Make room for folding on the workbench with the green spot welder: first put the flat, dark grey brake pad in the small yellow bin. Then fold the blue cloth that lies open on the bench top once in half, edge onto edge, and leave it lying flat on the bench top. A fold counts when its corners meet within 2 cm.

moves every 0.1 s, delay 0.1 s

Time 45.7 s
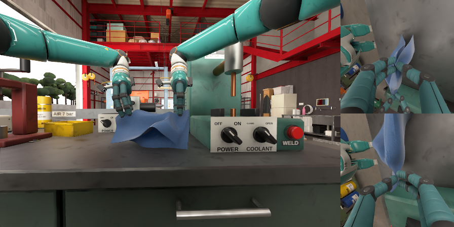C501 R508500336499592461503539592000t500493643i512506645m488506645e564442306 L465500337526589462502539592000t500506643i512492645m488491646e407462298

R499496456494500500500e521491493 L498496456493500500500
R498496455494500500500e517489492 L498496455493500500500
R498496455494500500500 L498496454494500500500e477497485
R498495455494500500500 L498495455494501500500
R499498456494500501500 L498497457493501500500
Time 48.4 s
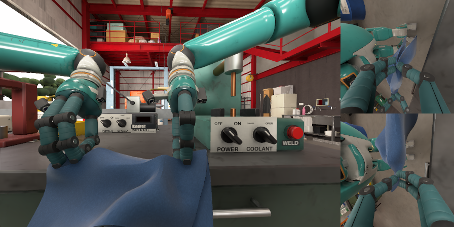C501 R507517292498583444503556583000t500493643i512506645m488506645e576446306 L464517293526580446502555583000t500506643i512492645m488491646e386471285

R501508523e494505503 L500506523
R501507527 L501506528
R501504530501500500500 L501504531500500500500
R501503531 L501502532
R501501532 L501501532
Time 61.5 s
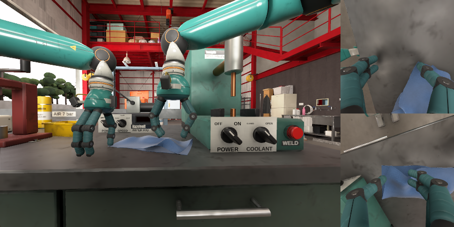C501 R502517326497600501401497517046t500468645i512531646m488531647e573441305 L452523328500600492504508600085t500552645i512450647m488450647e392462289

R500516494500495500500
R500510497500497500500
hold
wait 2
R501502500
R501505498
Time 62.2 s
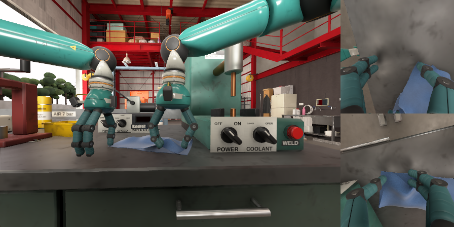C501 R502521324497600500401497512046t500468645i512531646m488531647e574443305 L452523328500600492504508600085t500552645i512450647m488450647e392462289

R501508497
R501507499
R500506500
R500504500
R500503500
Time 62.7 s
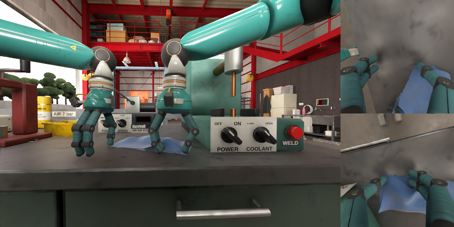C501 R502525323498600500401497512046t500468645i512531646m488531647e574444306 L452523328500600492504508600085t500552645i512450647m488450647e392462289

hold
hold
Rt500500501
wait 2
R500504500m500501500 L500502501
L500502503
R500503500 L501502505
L501502506
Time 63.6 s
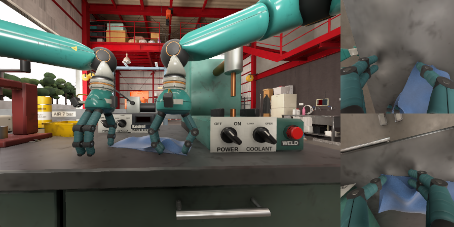C501 R502525323498600501401498512046t500468646i512531646m488531647e573445306 L453523329500600492504508600083t500550645i512450647m488450647e392463290

L501502507t500502501
L501502507
L501502507t500503500
L501502507
L500502507
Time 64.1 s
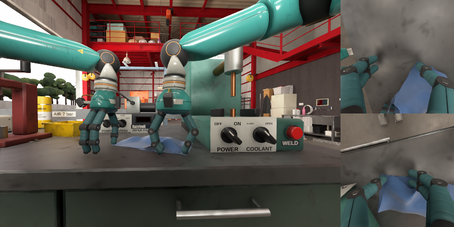C501 R502525323498600501401498512046t500468646i512531646m488531647e573445306 L453523332500600492504508600084t500551646i512450647m488450647e394463291

L500502506t500503500
L500502504
hold
L500502501
Rt500499500
hold
L500498501500501500500t500492500i500508500m500508500
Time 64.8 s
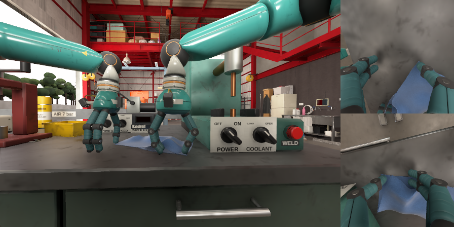C501 R502525323498600501401498512046t500468645i512531646m488531647e573444306 L454523334500600492504508600085t500552646i512450647m488450647e395463292

Rm500500501 L500493501500504500500t500488500i500512500m500511500
L501487504500508500500m500511500
L502483507501512500500t500493500i500505500m500505500
L506485513501515499500t500505500m500501500
L510490522501516499500t500495499i500508499m500509499
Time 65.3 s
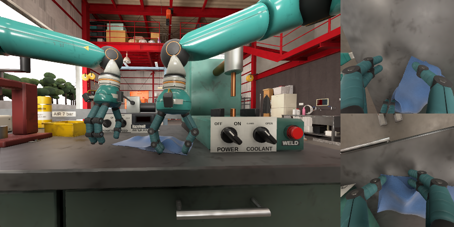C501 R502525323498600501401498512046t500468645i512531646m488531647e574444306 L454517336499600494518506598063t500540646i512461647m488460647e398461293

Rt500500501m500501500 L514495528502517499500t500497500i500503500m500503500
L515498529503517499500t500488498i500507499m500507499
L515499529503517500500t500500501i500497500m500497500
L514500529502517500500t500502500
Rm500500499 L513502527502515499500
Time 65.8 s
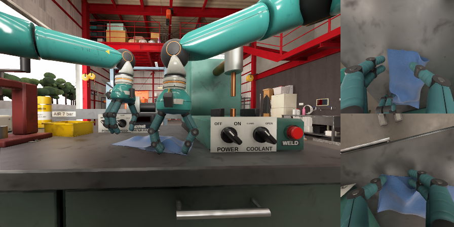C501 R502524323498600501401498512046t500468646i512531646m488531647e573444306 L462515352499600497549503587054t500536645i512465646m488465646e412462301

L511503524502514499500
R500502500 L509504519502512499500
L506504514502508500500
R500503500 L504502509501505500500
Rm500500501 L502501504
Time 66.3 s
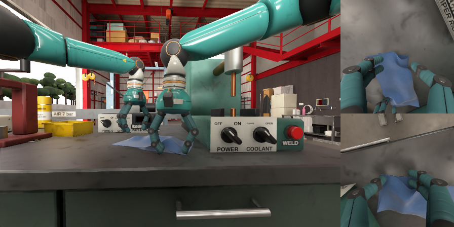C501 R502524323498600500401498512046t500468646i512531646m488531646e573444306 L467516362499600499567501575060t500539645i512462646m488462646e422464304

hold
hold
Rt500499500
L502503501t500498500i500501500m500501500
L505507502501500500500t500493499i500505500m500505500
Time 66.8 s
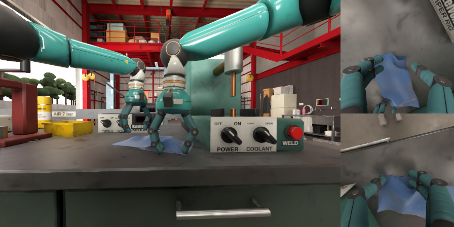C501 R502524323498600501401498512046t500468646i512531646m488531647e573444306 L467517363499600499567501574059t500539645i512462646m488462646e422464305

L507511502t500497500i500502500m500502500
L505511501t500492499i500506499m500506499
L503510501500500499500t500503500i500499500m500499500
Rt500500499m500501499 L502509501
L501507500
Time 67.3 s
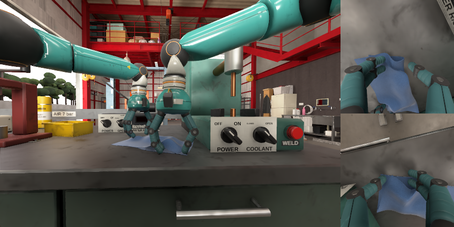C501 R502525323498600501401498512046t500468645i512531646m488531647e573445306 L470522364500600500568500574053t500535645i512465646m488465646e423467305

L500504500
hold
Rt500502501i500498500m500499501
Rt500505500i500496499m500496500 Lt500492500i500508500m500508500
R500503500t500509499i500493499m500493499 Lt500488500i500512500m500512500
Li500512500m500512500
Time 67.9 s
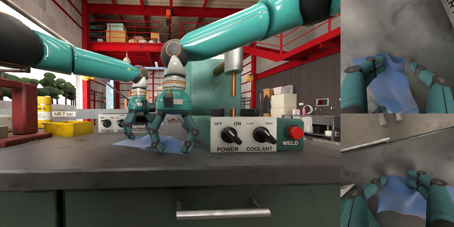C501 R502525323498600501401498512039t500471644i512527646m488529646e573445306 L470523364500600500568500574045t500531645i512470646m488470647e423467305

Rt500504500m500496500 Lt500489500i500511500m500511500
Lt500497500i500502500m500502500
Rt500500501 Lt500491498i500506498m500507498
Ri500500501 Lt500486496i500511497m500511497
Rt500499501 Lt500486495m500512497
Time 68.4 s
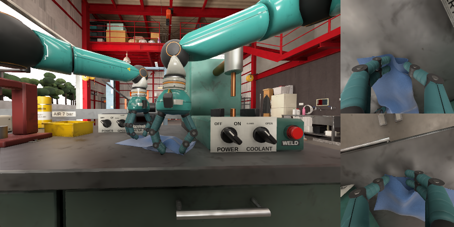C501 R502525323498600501401498512033t500475644i512524646m488526646e573445306 L470523364500600500568500574019t500518644i512482645m488482645e423467305

Rm500499501 Lt500490497i500509498m500509498
Lt500493498i500507498m500507498
Lt500495499i500506499m500506499
R501503500m500499500 Lt500496499
Lt500496500i500504500m500504500
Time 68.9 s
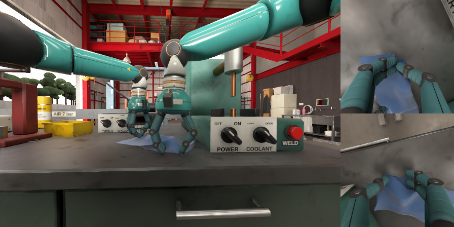C501 R502525323497600501401497512034t500474645i512524647m488526646e574445306 L470523364500600500568500574000t500506640i512492643m488493643e423467305

Li500504499m500504499
Lt500496499i500504499m500504499
Lt500496499i500505499m500505499
Lt500496499
Lt500496499i500504499
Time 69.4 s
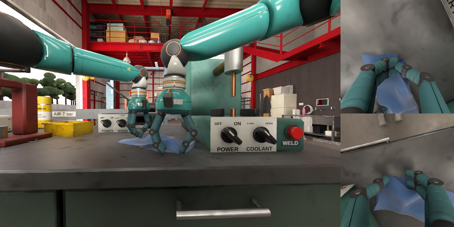C501 R502525323497600501401497512034t500474645i512524647m488526646e574445306 L470523364500600500568500574000t500503641i512495643m488496643e423467305

Lt500495499i500505499m500504499
L500499500t500495498m500505498
L500495500t500495498
L500489500t500495498i500506498
L498485499t500503500i500498500m500496501
L496483497t500521504i500481503m500480504
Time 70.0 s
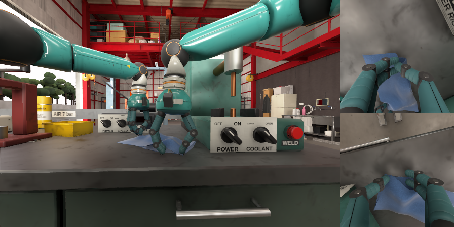C501 R502525323497600501401497512033t500474645i512524647m488526646e574445306 L469519363500600500568500574000t500503642i512496644m488497643e423465305

L496484495t500529504i500470502m500469503
L496487495t500531503i500474502
L497493497t500521501i500480500m500480500
L499497500t500511500
hold
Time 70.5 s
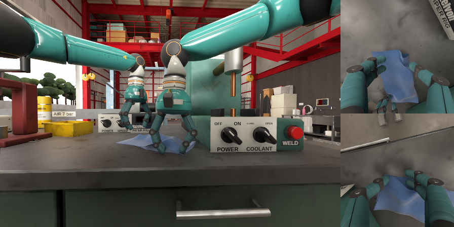C501 R502525323497600501401497512034t500474645i512524647m488526646e574445306 L468513361500600500568499574057t500538646i512464647m488464646e420462304

hold
L504505504498500502500t500496500i500504500m500503500
L508509507496500504500t500497500i500503500m500502500
L509512507496500504500t500492499i500506500m500506500
L507514506498500503500t500498500i500501500m500501500
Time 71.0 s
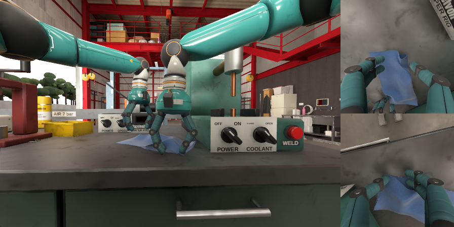C501 R502525323497600501401497512033t500475645i512524647m488526646e574445306 L470516364496600496567506574053t500535645i512465647m488465646e429464306

L503515503t500492498i500506499m500506499
L501514501t500501500i500501500m500501500
L500508501
hold
Li500499500
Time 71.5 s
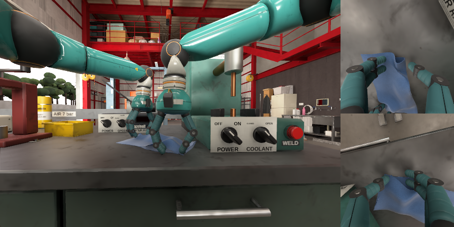C501 R502525323497600501401497512033t500474645i512524647m488526646e574445306 L471521364495600495567507574049t500534645i512468647m488468646e431466307

hold
L500500500499500500500t500496500i500504500m500504500
L503499503498500501500t500490500i500505500m500510500
L505498505498500502500i500505500m500505500
L504498504498500502500t500496500i500505500m500505500
L501498502t500497500i500505500m500503500
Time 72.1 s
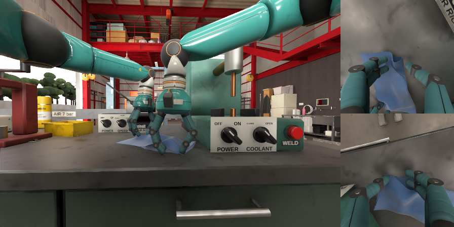C501 R502525323497600501401497512033t500474645i512524647m488526646e574445306 L472521366493599492567511573035t500525645i512473647m488474646e437466307

Lt500501500i500501500m500500501
Lt500496499i500502499m500502499
L500502500t500499500i500502500m500502500
Lt500495499i500504499m500504499
L499502500t500491497i500508498m500508498
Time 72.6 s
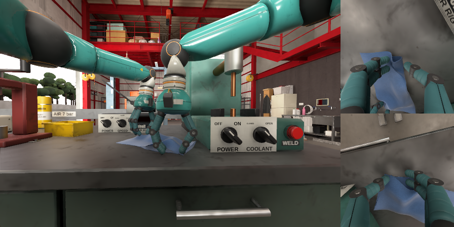C501 R502525323497600501401497512034t500474645i512524647m488526646e574445306 L472521366493599492567511573028t500523645i512477646m488477646e437466307

Lt500501501i500501501m500500501
L500502500m500498501
Lt500501502i500501501m500501501
Lt500497500i500505500m500504500
Lt500495500m500505500
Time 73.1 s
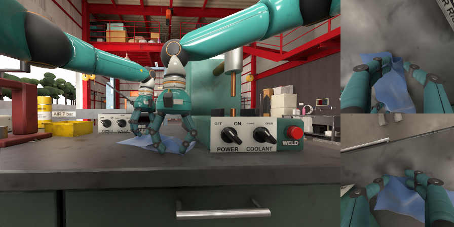C501 R502525323497600501401497512034t500474645i512524647m488526646e574445306 L472521366493599492567511573023t500520645i512481647m488481646e437467307

Lt500495500i500505500m500505500
Lt500499500i500501500m500501500
Lt500494498i500505499m500505499
L500501500t500498500i500501500m500501500
Lt500494498i500504498m500505498
Lt500498501i500504500m500504500
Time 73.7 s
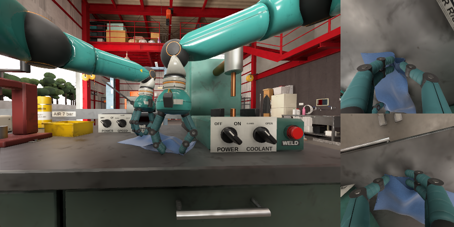C501 R502525323497600501401497512034t500474645i512524647m488526646e574445306 L472522366493599492567511573010t500513644i512486646m488486646e437467307

Lt500497501
L500501501i500502501
L500502501t500496501i500503501m500504501
L500502500t500495500i500504500
L500502500t500495500i500505500m500505500
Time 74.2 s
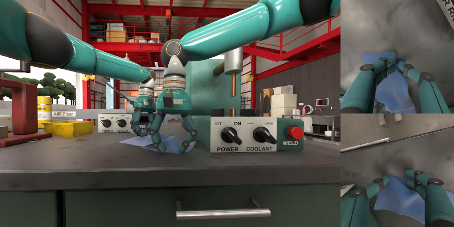C501 R502525323497600501401497512033t500474645i512524647m488526646e574445306 L472522366493599492567511573001t500509646i512491647m488490647e437467307

L500502500t500494500i500505500m500506500
L500502500t500495500i500505500m500507499
Lt500495500i500505500m500507499
Lt500497498i500502499m500503498
L500501500t500491496i500507497m500507497
L500502500t500485492i500512494m500511494
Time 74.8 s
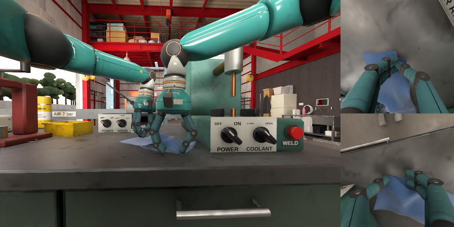C501 R502525323497600501401497512033t500474645i512524647m488526646e574445306 L472522366493599492567511573000t500504646i512495647m488496647e436467307

Lt500483491i500513494m500513494
L500502501t500485492
hold
hold
L500501500
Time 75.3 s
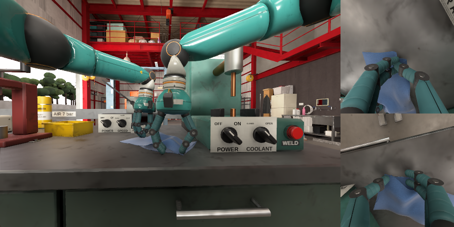C501 R502525323497600501401497512033t500474645i512524647m488526646e574445306 L472523366493599492567511573000t500500645i512497647m488499646e436467307

hold
hold
L500502500
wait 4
R500493500
R501487501t500497500i500502500m500502500
R501484503500504501500t500489500i500512500m500511500
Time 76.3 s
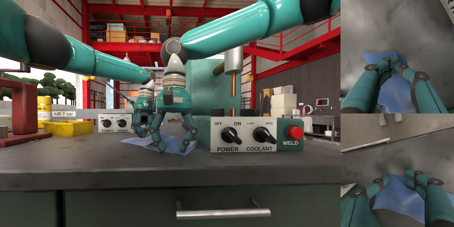C501 R502522323498600500401498512034t500473645i512524647m488525646e574444306 L472523365493599492567511573000t500500645i512497647m488499646e436467307

R500484504500508501500t500479500i500522500m500521500
R500485507501512501500t500478500i500523500m500523500
R502487511501516502500m500516500
R504491517501518502500e502494497
R505495522501518502500t500497500
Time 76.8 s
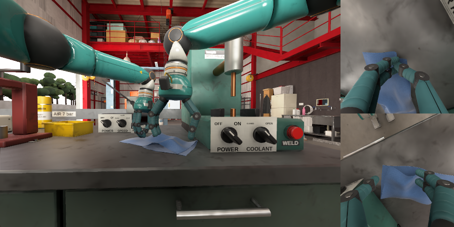C501 R503514329495600503407494536082t500450645i512549647m488549647e576440304 L472523365493599492567511573000t500500645i512497647m488499646e436467307

R505498524501518502500
R505500524501518502500i500501500
R505500523501518502500
R506500523501518502500
R506500523501517502500e498499500
